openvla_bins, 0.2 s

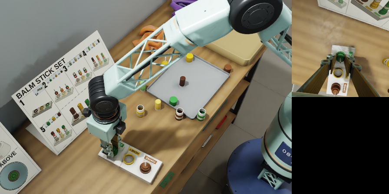R -127 190 1263, -1 58 81, 49 -71 51, 31. Camera 1194, 1 -58 -81

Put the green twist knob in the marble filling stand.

128 128 128 128 128 128 72
